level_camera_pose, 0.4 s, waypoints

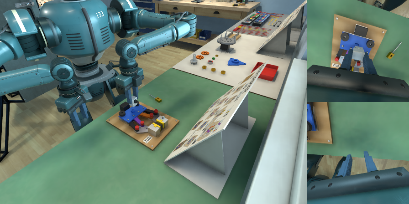R -283 446 482, 0 100 0, -35 0 -94, 33. L -96 428 584, 0 100 1, 58 -1 81, 29. Base. Camera 1352, -1 61 79, 100 2 0
R429611371500600500465500406033 L476607396500600501558499581029 B500500500

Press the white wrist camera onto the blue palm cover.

L475612396500600500563501578016
